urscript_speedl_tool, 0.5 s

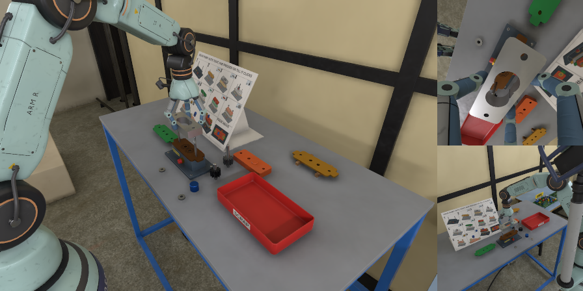R -117 413 808, 0 100 1, 82 -1 57, 67, tips 0 -46 147, 34 20 146, -34 21 146. Base. Camera 568, -2 53 85, 100 4 0

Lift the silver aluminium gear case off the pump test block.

speedl(in_tool([0.045, -0.023, -0.007, 0.00, 0.00, 0.00]), a=5)
rq_move(161)
set_thumb([0.000, 0.000, 0.000])
set_index([0.000, 0.000, 0.000])
set_middle([-0.002, 0.000, 0.001])
set_base([0.000, 0.000, 0.000])
